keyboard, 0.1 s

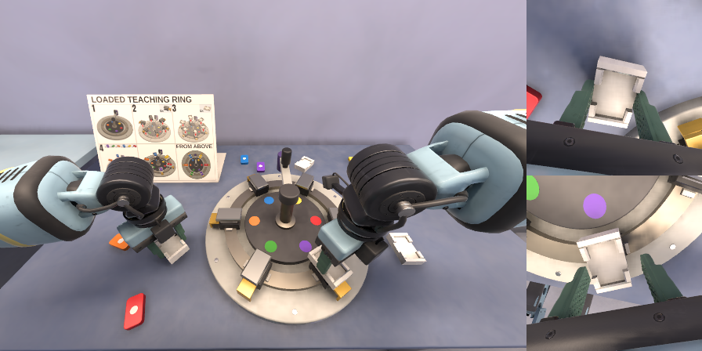R 145 353 154, 0 100 0, 88 0 48, 62. L -227 414 213, -1 100 0, 64 0 77, 47. Base. Head 0 41. Camera 449, 0 66 75, 100 0 0

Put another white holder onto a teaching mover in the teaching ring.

R> d20 r4 w6 e3 z10 L> d15 r9 s5 e6 x9
